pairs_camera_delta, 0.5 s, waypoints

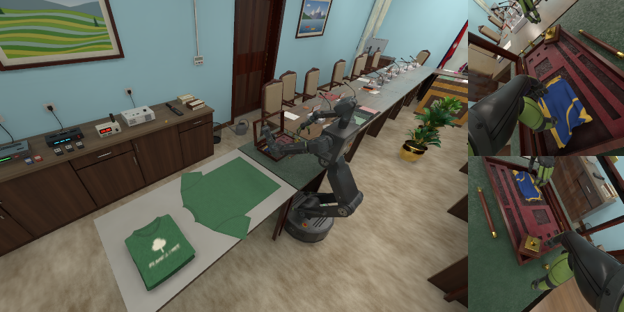R 704 -228 1974, 12 80 60, -98 -2 22, 86, tips 15 -5 124, 23 95 127, 6 99 125, -10 40 66, -21 39 60. L 360 -115 1908, -6 79 61, -73 39 -57, 56, tips 15 -11 124, 21 -83 125, 4 -82 125, -12 -83 122, -28 -85 109. Base. Camera 1147, 4 -78 -62

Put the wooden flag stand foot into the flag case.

R: position x=-19 y=+14 z=+4 rotation rx=+0.1 ry=-2.0 rz=-2.9 grip=-1 thumb thumb_x=+0 thumb_y=+0 thumb_z=+0 index index_x=+0 index_y=+4 index_z=-2 middle middle_x=+0 middle_y=-2 middle_z=+0 ring ring_x=+0 ring_y=+0 ring_z=+0 little little_x=+0 little_y=+0 little_z=+0 | L: position x=+20 y=-4 z=-43 rotation rx=+1.2 ry=-11.1 rz=-9.7 grip=-1 thumb thumb_x=+0 thumb_y=+0 thumb_z=+0 index index_x=+0 index_y=+0 index_z=+0 middle middle_x=+0 middle_y=+0 middle_z=+0 ring ring_x=+0 ring_y=+0 ring_z=+0 little little_x=+0 little_y=+0 little_z=+0 | base forward=+0 left=+0 turn_left=+0.0
